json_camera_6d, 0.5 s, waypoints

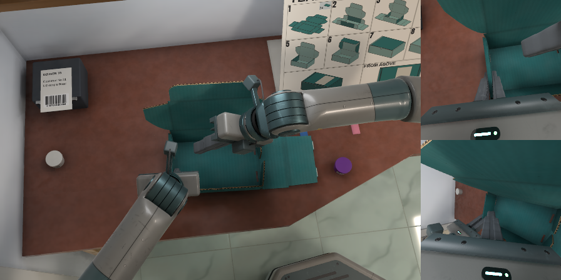R -23 17 1004, -62 25 74, 78 12 61, 0. L -92 83 1086, -3 -8 100, 100 -6 2, 9. Base. Camera 1072, 0 -33 -94
{"right": {"position": [-0.023, 0.017, 1.004], "rotation": [-0.068, -0.960, 0.271, 0.783, 0.117, 0.611], "gripper": 0.000}, "left": {"position": [-0.092, 0.083, 1.086], "rotation": [-0.055, -0.995, -0.084, 0.998, -0.057, 0.022], "gripper": 0.009}, "base": [0.000, 0.000, 0.000]}

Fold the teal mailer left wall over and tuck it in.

{"right": {"position": [-0.083, 0.033, 1.039], "rotation": [-0.065, -0.963, 0.261, 0.778, 0.115, 0.618], "gripper": 0.000}, "left": {"position": [-0.092, 0.083, 1.086], "rotation": [-0.052, -0.995, -0.086, 0.998, -0.054, 0.024], "gripper": 0.009}, "base": [0.000, 0.000, -0.001]}
